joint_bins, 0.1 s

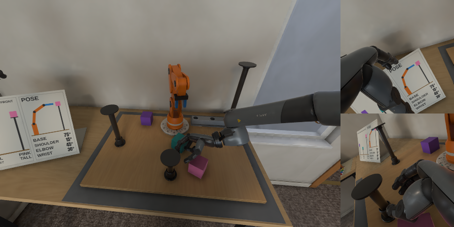R joints 102 60 -125 95 -152 -45 -52, 479 -42 77, -56 67 -50, 76 65 2, 32, tips 17 22 123, 26 71 125, 6 70 124, -13 40 60. L joints 0 101 31 90 97 -83 24, 505 542 364, 4 -17 -99, -96 -26 0, 96, tips 17 13 122, 29 -106 123, 6 -107 125, -13 -40 67. Torso joints 577. Base. Head 1 36. Camera 138 1 529, 81 1 -59, 1 -100 0

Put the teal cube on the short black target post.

133 133 126 134 130 137 129 105 128 126 128 128 129 128 128 130 128 128 128 130 128 128 128 128 128 128 128 255 128 128 128 128 128 128 128 128 128 128 128 128 128 128 128 128 128 128
